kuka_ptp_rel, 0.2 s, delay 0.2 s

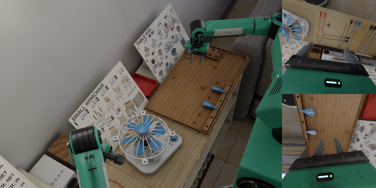R joints 93 76 -91 105 -89 92 -71, 521 -469 217, 0 1 -100, 98 18 0, 36. L joints 105 56 -75 100 105 -115 49, 537 334 428, 0 0 -100, 0 100 0, 110. Torso joints 607. Base. Camera 140 598 1322, 37 -53 -76, -87 -47 -10

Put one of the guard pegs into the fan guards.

R: PTP_REL {A1 -1.55, A2 2.66, A3 0.37, A4 -3.90, A5 -0.20, A6 -1.66, A7 -4.97}
R: GRIP(43.1)
